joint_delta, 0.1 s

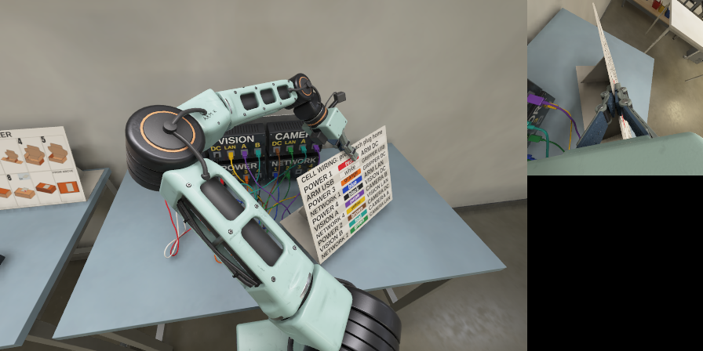R joints -52 60 -87 105 22 54 18, 476 -216 277, -8 -69 -72, -76 -43 49, 2. Torso joints 416. Base. Head -8 45. Camera 1 123 705, 70 -10 -71, -14 -99 0

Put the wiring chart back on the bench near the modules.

R461532480494498587569498 E500501
